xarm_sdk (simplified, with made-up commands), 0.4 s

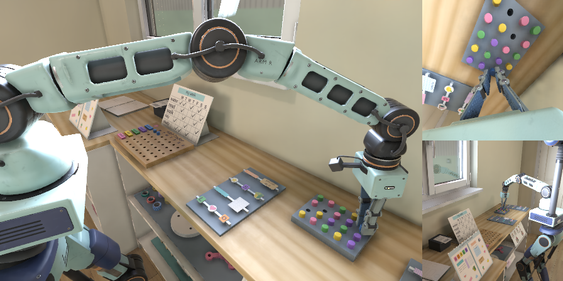R 705 -230 812, 10 -5 -99, 46 89 1, 14. Base. Camera 204 -481 1281, 33 82 -48, 92 -38 -2
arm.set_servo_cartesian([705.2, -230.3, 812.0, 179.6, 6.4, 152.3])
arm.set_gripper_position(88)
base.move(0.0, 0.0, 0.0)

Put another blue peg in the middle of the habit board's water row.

arm.set_servo_cartesian([705.5, -230.0, 843.5, 179.7, 6.3, 152.3])
arm.set_gripper_position(52)
base.move(-0.1, 0.1, 0.0)
